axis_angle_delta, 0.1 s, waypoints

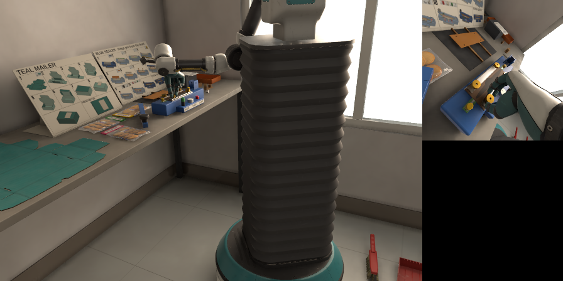R 410 -355 867, 1 0 -100, -37 -93 0, 21, tips 14 28 124, 24 64 125, 6 65 125, -10 40 65, -22 39 59. Base. Camera 398 1229 1277, -9 -92 -38, -99 12 -5

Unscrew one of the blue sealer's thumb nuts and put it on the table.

position: 0.1 0.0 0.0; rotation: 0.00 0.02 1.00 21.7; gripper: 0.0; thumb: 0.3 2.1 -0.6; index: -0.1 -0.9 -0.3; middle: 0.0 -1.0 -0.4; ring: 0.0 0.0 -0.2; little: 0.1 0.0 -0.2
base: 0.0 0.0 0.0
